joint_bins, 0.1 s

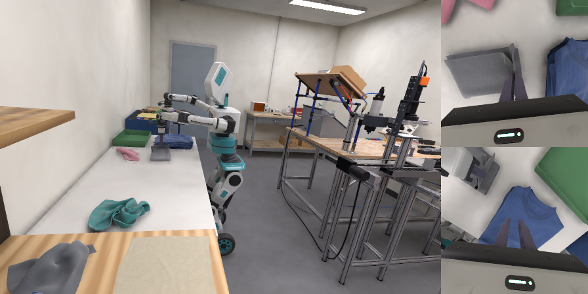R joints 114 47 -102 91 -74 96 12, 490 -268 1021, 0 0 -100, 50 -86 0, 24. L joints 96 -4 -103 57 106 -76 -117, 526 -79 889, 0 -13 -99, 7 -99 13, 5. Torso joints 331. Base. Camera 397 1733 1455, -19 -94 -29, -98 17 9

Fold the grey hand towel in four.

128 128 128 128 128 128 128 48 126 124 127 125 126 129 130 0 128 128 128 128
